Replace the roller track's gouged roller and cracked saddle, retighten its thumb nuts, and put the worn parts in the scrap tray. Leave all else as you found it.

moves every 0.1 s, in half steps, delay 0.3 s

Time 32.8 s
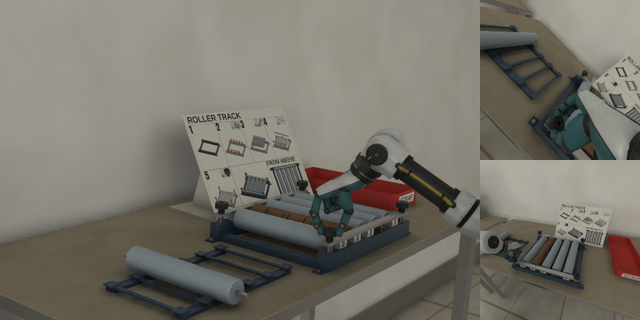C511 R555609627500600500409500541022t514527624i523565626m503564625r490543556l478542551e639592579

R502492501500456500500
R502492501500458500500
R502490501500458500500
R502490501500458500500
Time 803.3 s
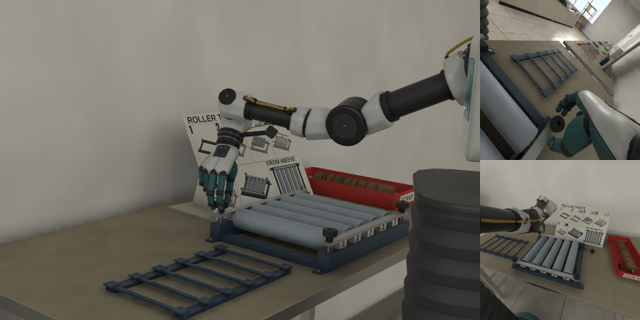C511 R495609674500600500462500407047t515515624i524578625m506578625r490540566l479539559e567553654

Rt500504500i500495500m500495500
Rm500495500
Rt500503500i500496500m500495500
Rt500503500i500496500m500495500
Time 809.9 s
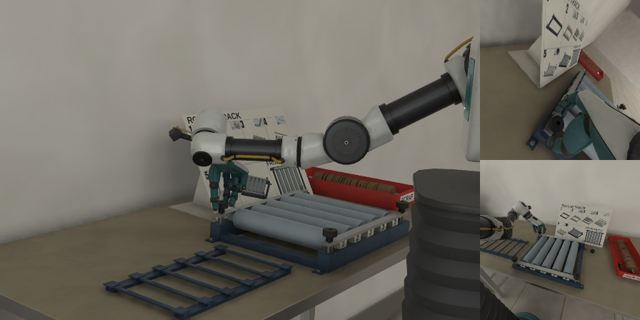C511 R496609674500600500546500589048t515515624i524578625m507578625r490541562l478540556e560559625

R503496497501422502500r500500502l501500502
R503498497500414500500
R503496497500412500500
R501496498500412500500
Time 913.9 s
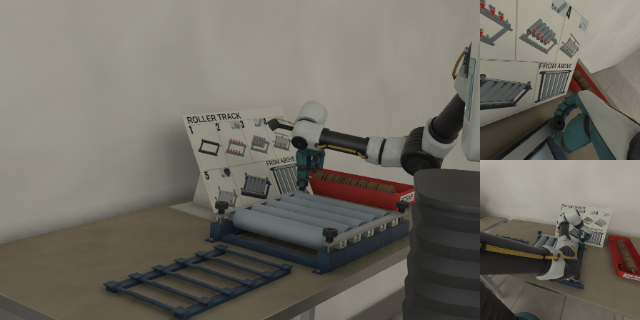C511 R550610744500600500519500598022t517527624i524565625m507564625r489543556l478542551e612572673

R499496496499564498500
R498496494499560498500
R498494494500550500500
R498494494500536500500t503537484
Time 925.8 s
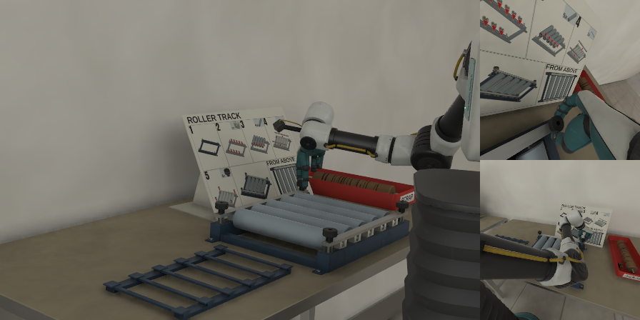C511 R550610745500600500497500600023t513526624i523564625m511564625r490543556l478542551e621571676

R501494496500530500500
R501494496498530501500
R499496496498520501500
Rt513543480i497477491
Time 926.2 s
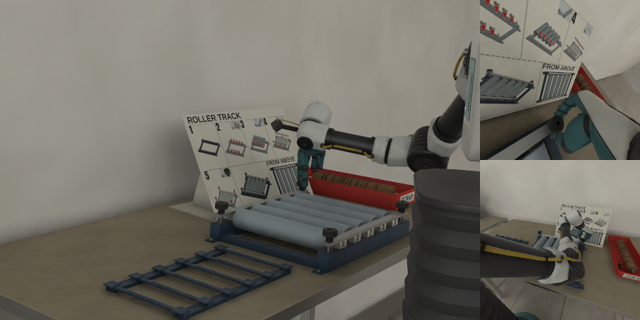C511 R551610745500600500506500600023t514526624i523564625m512564625r490543556l478542551e618571675

hold
R501494496500502500500
Rt514543479
hold
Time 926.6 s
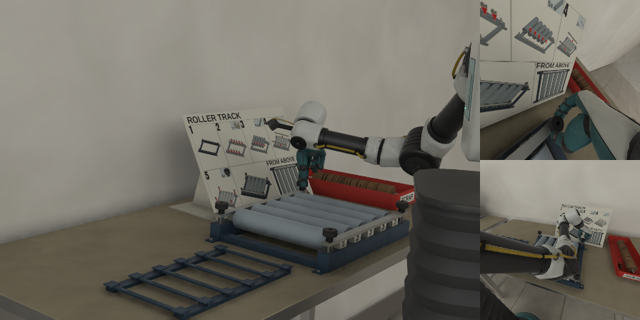C511 R551610744500600500517500599023t513526624i523564625m511564625r490543556l478542551e613572674

R499496496500508500500t514543479m494476487
R501496496500518500500
R501496496500528500500
R501496496500534500500m497479489
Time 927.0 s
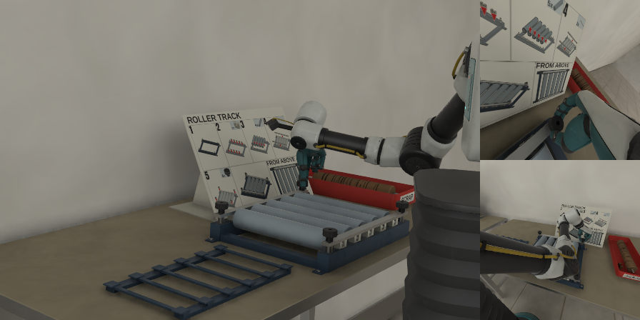C511 R551610744500600500517500599023t514526624i523564625m511564625r490543556l478542551e613572674

R499494496500528500500
hold
R499496498500506500500i498476490m500484492
hold
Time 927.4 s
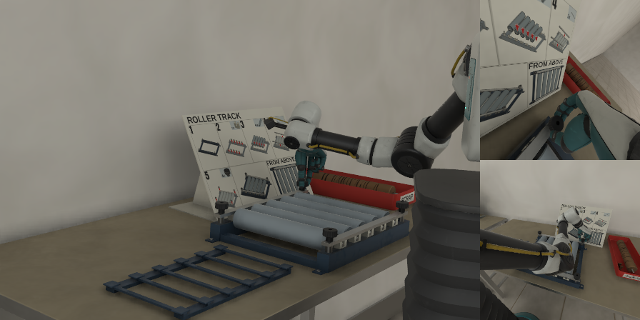C511 R551610744500600500534500594022t515526624i522565625m506562624r490543556l478542551e608572672

R498496499
Rt509533486i495481493m500490495
R498494499t503512497i497493498m500497498
R499496496t500499500i499501500m500501500
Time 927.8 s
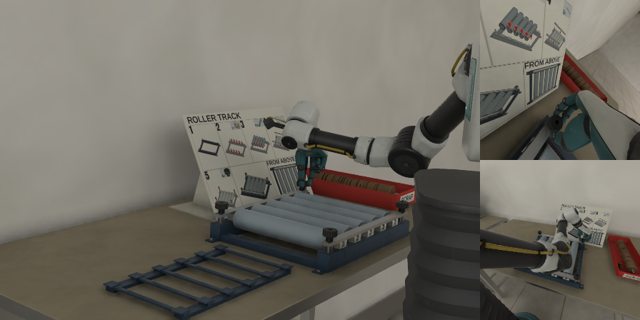C511 R551610744500600500537500593020t516527624i526565626m505558624r490543556l478542551e606572671

R501496496500500500500t500497500i500503500m500503500
R499496496500496500500t501495500i500504500m500504500
R497496497500484500500t500487499i500514499m500517500r500498503l500498504
R493496498500472500500t500490500i499513499m501520500r500497504l500499503
R496496499500462500500t499494500i499507499m502517500r500498507l501498505
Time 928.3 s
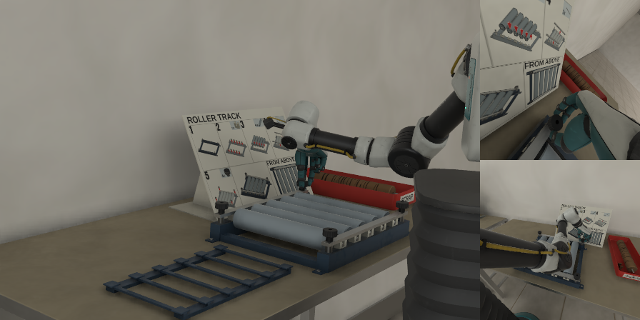C511 R551610744500600500537500593024t515525624i525567626m505561624r490543556l478542551e606572671

R498496499500460500500t500500501i499500500m501504501
R501496498500464500500m501498501r500500504l500500502
R501496498500470500500m500496501l500500502
R501496498500482500500t500501500r500500502
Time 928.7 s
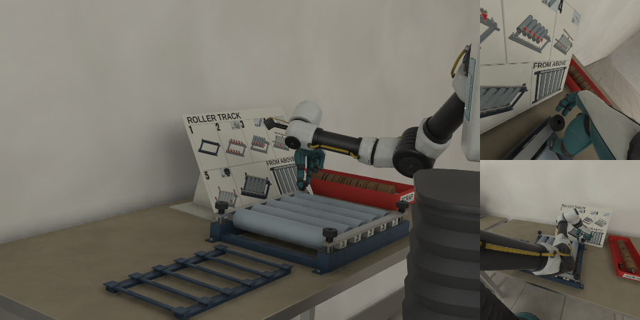C511 R550610744500600500523500597051t515514624i524580625m506581624r490540561l478540554e610572672

Rl501499503
Rl500500502
hold
hold
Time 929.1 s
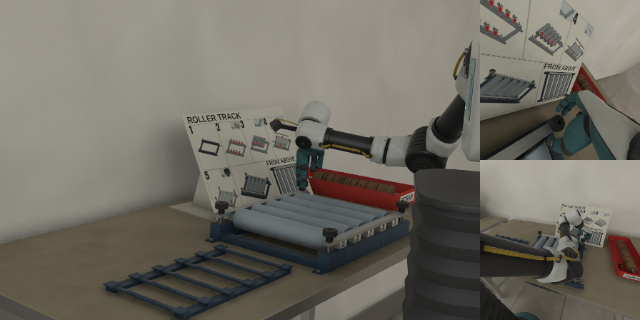C511 R550610744501600500503500600048t515515625i524579625m506579625r490540565l479539557e617572675

hold
hold
R500496500
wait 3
Rt500505500i500495500m500495500
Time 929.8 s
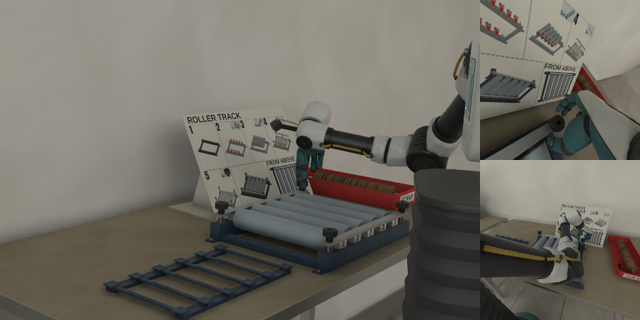C511 R550610744500600500502500600047t515516625i524579625m506578625r490540566l479539559e618571675

hold
Ri500495500m500495500
Rt499504500i500495500m500495500
Rt499504500i500496500m500495500
Rt500504500i500495500m500495500
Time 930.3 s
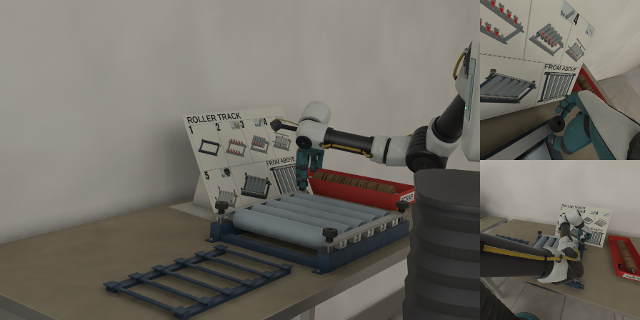C511 R550610744500600500502500600039t516520625i524574625m506574625r490540566l479539559e617571675

Rt500505500i500495500m500495500
Rt500505500i500496500m500495500
Rt500502500i500495500m500499500
Rt501508498i499496499m500495498
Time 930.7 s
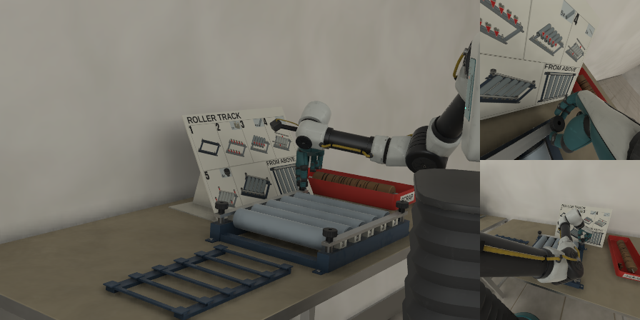C511 R550610744500600500502500600029t515524625i524569625m506568626r490540566l479539559e617571675

Rt502525492i498489497m500488495r500500498l500500498
Rt504539483i497482493m499480491r500500497l501500497
Rt505543480i497479492m499479490
Rt505542479i497478491m499478489r500500497l501501497
Ri497478492r500500497
Rm500479490l500500498
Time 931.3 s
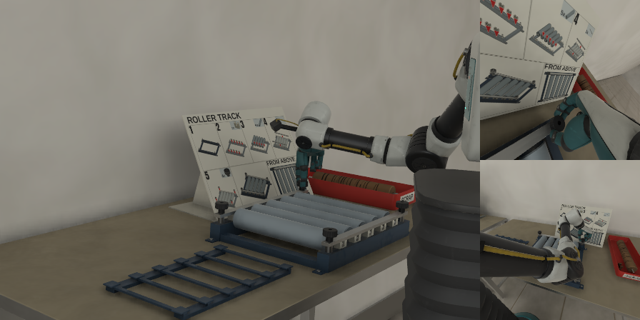C511 R550610744500600500502500600023t515527624i524566625m506566625r490540564l479539558e617571675

Rr500500497l500500498
hold
R500496500500504500500r500501497l500501498
R499496498500514500500
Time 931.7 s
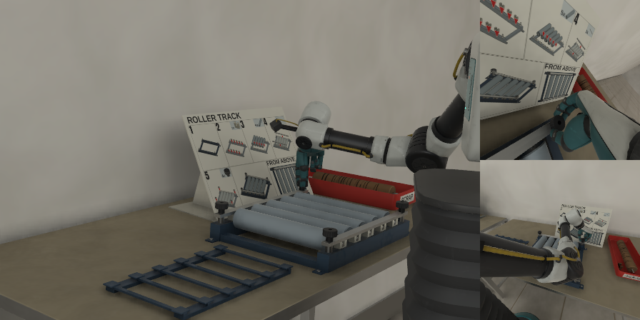C511 R550610744500600500502500600022t516528624i524565625m505565625r490540561l479540555e617572675

R499496498500522500500
R499496498500526500500t504542479r499501499l500501499
R499496498500522500500
hold
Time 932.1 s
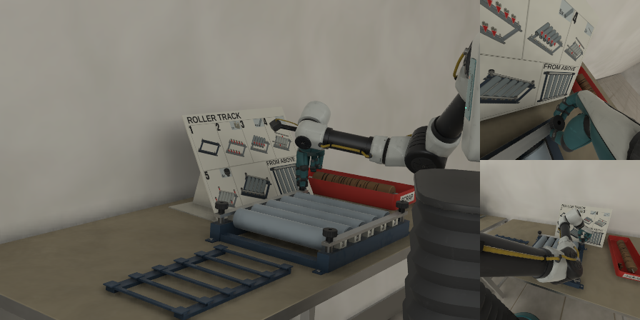C511 R550610744500600500506500600022t516528624i525565625m506565625r491541557l479541552e616572674

Rt508542480i496480492r500501499l500500499
hold
hold
R501496498500510500500t510542479m498477489
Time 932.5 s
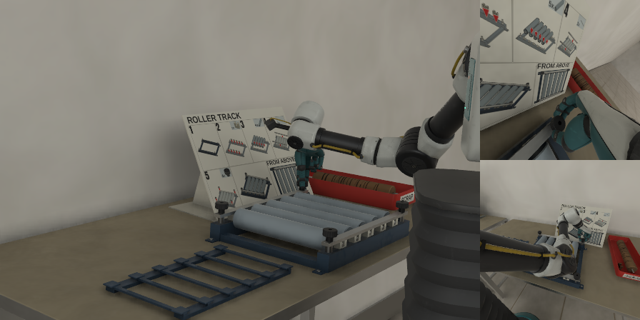C511 R549610744500600500519500598022t512528624i525564625m507566625r490542557l478542551e611572673

R502496499500520500500
R504496499500526500500
R504496499500526500500
R503494497500518500500
Rt513541479i495479491m505481491r500501500
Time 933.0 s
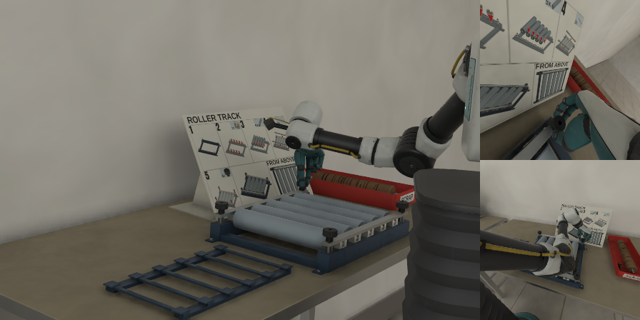C511 R549610744500600500525500597020t511528624i525564625m502564625r490542556l478542551e609572672

R504494499
hold
hold
R501496498502512499500
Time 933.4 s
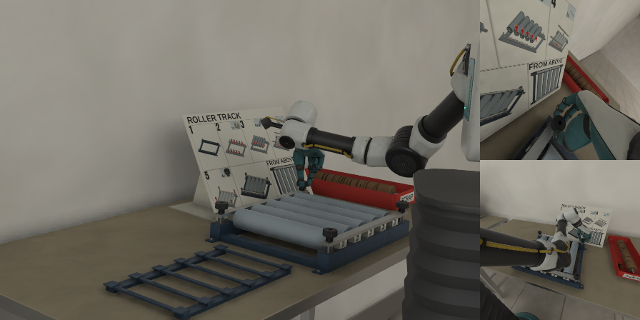C511 R549610744500600499536500593019t510529623i525564625m501563625r490543556l478542551e605571671

R501496498502520499500
R501496498500528500500t513542479i495477490
R501496498500526500500
R499496498500518500500
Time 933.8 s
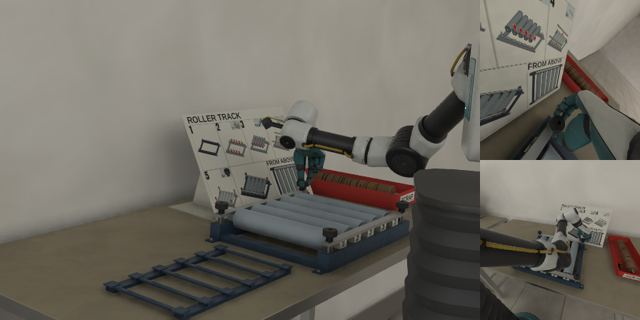C511 R550610744500600500537500593021t511528624i525565625m504564625r490543556l478542551e605571671

Rt516542479m500481491
hold
hold
R499494498501512502500
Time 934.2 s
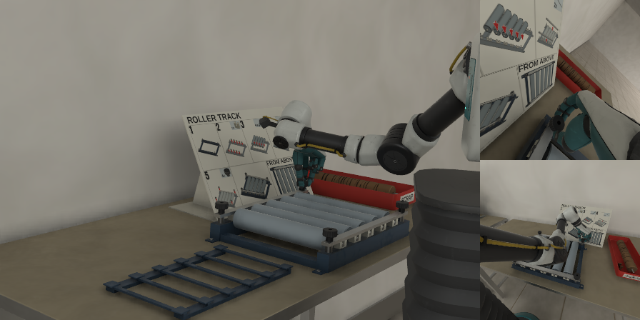C511 R550610744500600500551500586021t509529624i522565625m505564625r490543556l478542551e599570670

R499494498501522502500
R499494498500528500500t518542479
R499494498500526500500
R499494498500518500500
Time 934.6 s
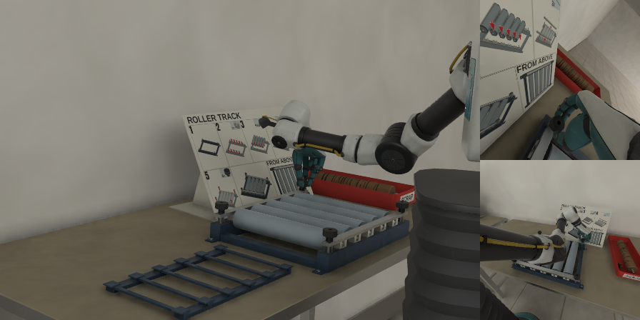C511 R550610744500600500554500584020t509529623i522565625m504563625r490543556l478542551e599569670

Rt520542478
hold
hold
R499494498500498500500t512523493i499487496m501490496
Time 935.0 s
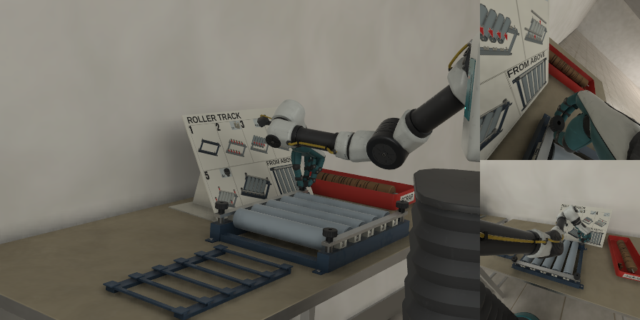C511 R550610744500600500565500576020t508529623i522565625m504563625r490543556l478542551e593567669

R499494498500492500500t499500500i500499500m500500501
Rt500498500i500502500m500502500
R499492496t500497500i499504500m499504500
R501478496t503490500i499511500m500510499r500499502l500499501
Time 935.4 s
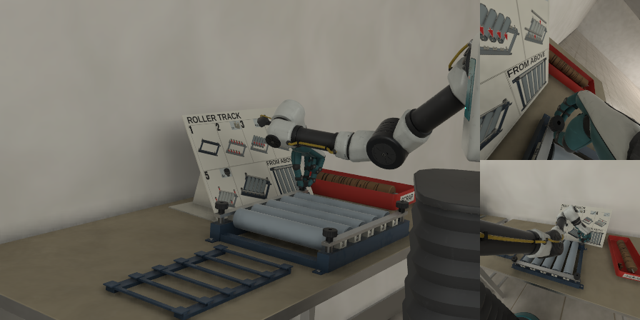C511 R550610744501600500564499577021t508528624i523565625m505564625r490543556l478542551e593567669

R501462496501498502500t506485500i500517500m501516499r500500504l501498505
R505446486500494500500t506489500i501510500m502512500r500499504l500499504
R508442475500486500500t504496500i502502500m502505500r500497504l501498504
R510446460500476500500r500497504l500499504
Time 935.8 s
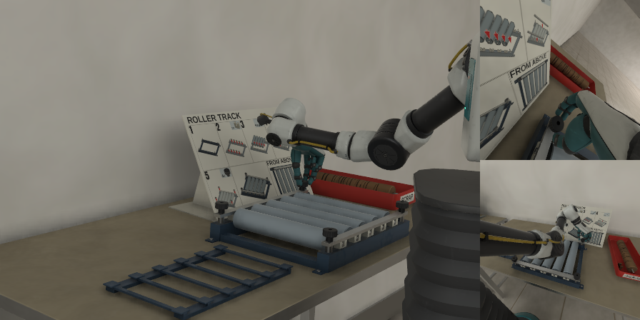C511 R550608744500600500562500578036t509521624i522574625m504571625r490543557l478541551e594567669

R513456449500466500500t501501501r500499504l501499504
R513464439498460501500m500499500r500501503
R512468437498460501500t501501500r500500502
R507478457498474501500r500500502
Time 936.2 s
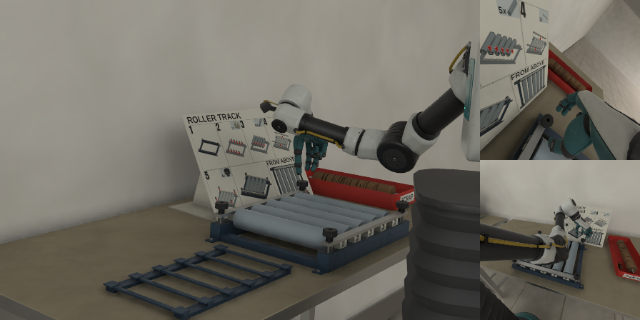C511 R551598739500600501553499585051t514514624i524579625m506580625r490540563l479539557e600569671

R504490478499488498500l500500501
hold
hold
hold
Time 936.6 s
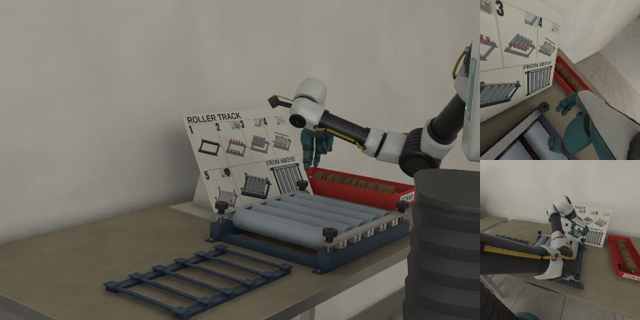C511 R553593730500600500534500594049t515515624i524579625m506579625r490540566l479539559e613573673

hold
R502486475501486502500t500494500i500506500m500506500
R501476450501472502500t500482500i500518500m500518500
R500470432500462500500t500474499i500523499m500526500
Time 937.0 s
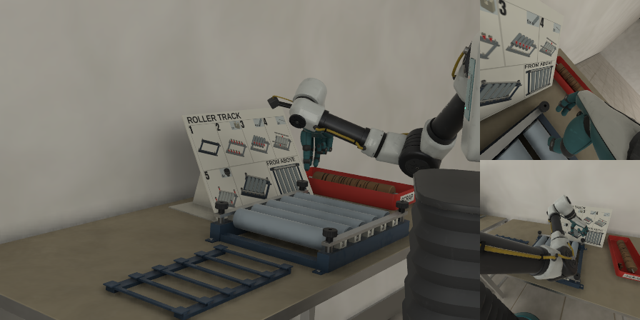C511 R553594730501600500533500594049t515515624i524579625m506579625r490540566l479539560e613573673

R501472425500460500500i500517499
R499474426498460501500i500509499
R498474430498460501500i500504499m500503500
R498474430498458499500
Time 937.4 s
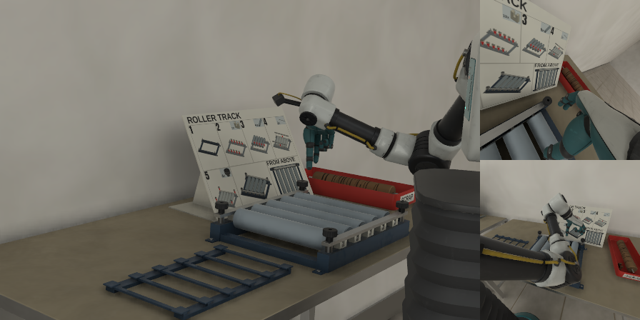C511 R553590721500600500515500599091t515493624i524600625m506600626r490540566l479539560e619574673

R497474428499458498500
R497474426500460500500
R495474427500460500500
R495474427498460501500
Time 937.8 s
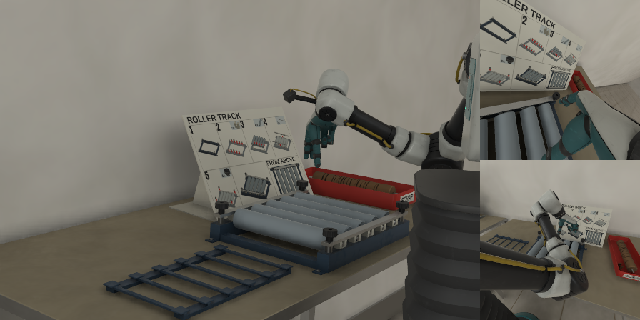C511 R552585707500600500488500599096t515488623i524603625m506606625r490540566l479539560e626574673

R496474431498462501500
R497478441500468500500
R498484455500476500500
R497488472500486500500
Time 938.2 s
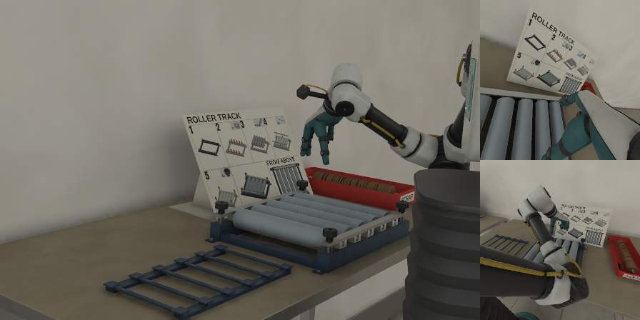C511 R552581694500600500463500593096t515488623i524603625m506606625r490540566l479539560e629576672

hold
hold
hold
hold
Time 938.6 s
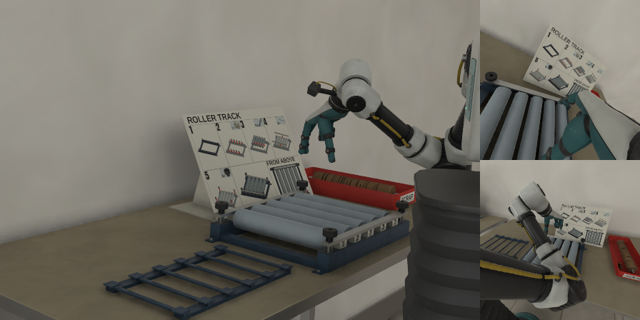C511 R552578687500600500450500587096t515488623i524603625m506606625r490540566l479539560e630577670

hold
R497498495
R495500495
hold
R497498497
hold
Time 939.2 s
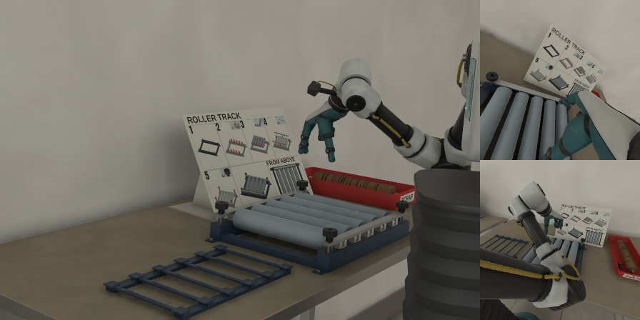C511 R552578687500600500450500587096t515488623i524603625m506606625r490540566l479539560e629577670

hold
hold
hold
hold
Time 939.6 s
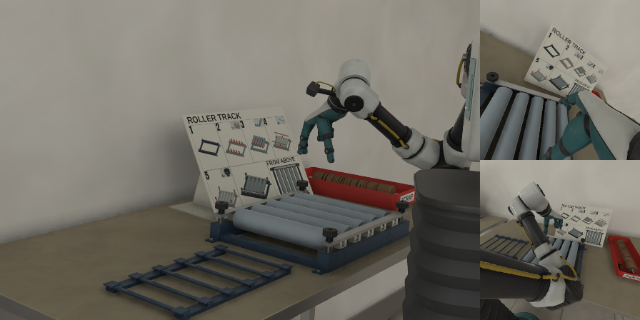C511 R551579687500600500450500587096t515488623i524603625m506606625r490540566l479539560e628578669

hold
hold
hold
hold
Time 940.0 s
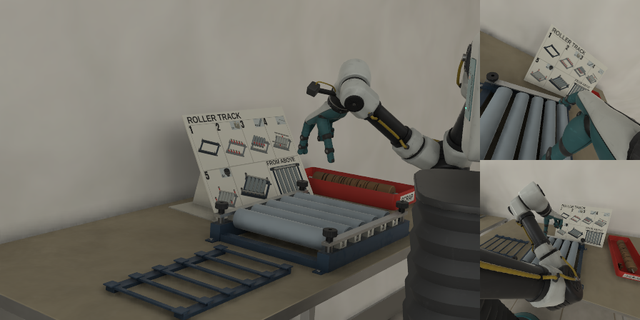C511 R551579687500600500450500587096t515488623i524603625m506606625r490540566l479539560e628578669

hold
hold
hold
hold
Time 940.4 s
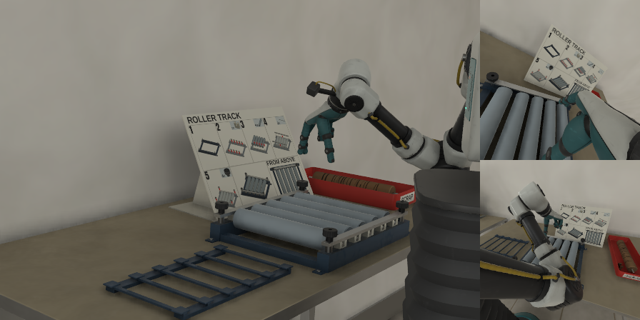C511 R551579687500600500450500587096t515488623i524603625m506606625r490540566l479539560e628578669

done
